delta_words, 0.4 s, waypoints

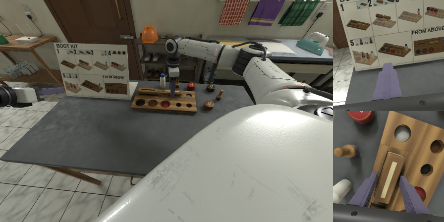R 33 432 540, 0 100 0, 7 0 -100, 54. L -499 325 415, 8 54 84, 100 0 -9, 0. Base. Head -40 49. Camera 1278, 0 75 66, 100 0 0

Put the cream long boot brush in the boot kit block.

R right 1 up 12 ccw 28 B500500500 E500500
